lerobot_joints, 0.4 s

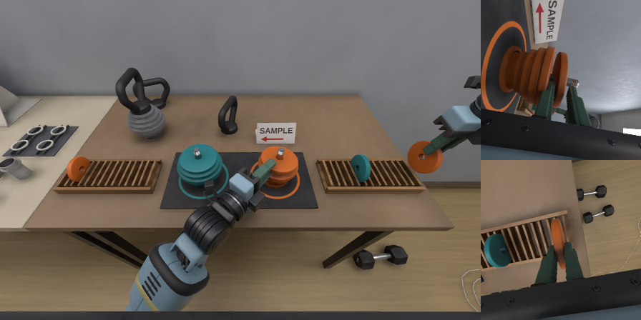R joints 91 67 -45 92 76 -100 18, 535 -482 906, 13 1 -99, 1 -100 0, 13. L joints 37 4 -39 115 8 -27 90, 503 -75 873, 74 -67 1, 0 1 100, 20. Torso joints 356. Base. Head 0 50. Camera 211 -2 1252, 64 0 -77, 0 -100 0
{"right_j1.pos": 91.0, "right_j2.pos": 66.5, "right_j3.pos": -45.4, "right_j4.pos": 91.5, "right_j5.pos": 76.2, "right_j6.pos": -99.5, "right_j7.pos": 17.9, "right_grip.pos": 12, "left_j1.pos": 36.8, "left_j2.pos": 3.7, "left_j3.pos": -38.9, "left_j4.pos": 114.9, "left_j5.pos": 7.8, "left_j6.pos": -26.6, "left_j7.pos": 90.1, "left_grip.pos": 18, "t1.pos": 355.7, "forward.pos": 0.0, "left.pos": 0.0, "turn_left.pos": 0.0, "pan.pos": 0.0, "tilt.pos": 49.9}

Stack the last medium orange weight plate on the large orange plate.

{"right_j1.pos": 90.9, "right_j2.pos": 69.0, "right_j3.pos": -38.8, "right_j4.pos": 96.9, "right_j5.pos": 89.0, "right_j6.pos": -94.9, "right_j7.pos": 30.2, "right_grip.pos": 0, "left_j1.pos": 34.9, "left_j2.pos": 8.6, "left_j3.pos": -37.5, "left_j4.pos": 124.4, "left_j5.pos": 9.4, "left_j6.pos": -33.6, "left_j7.pos": 91.1, "left_grip.pos": 21, "t1.pos": 355.7, "forward.pos": -0.3, "left.pos": 0.1, "turn_left.pos": 0.0, "pan.pos": 0.0, "tilt.pos": 49.9}
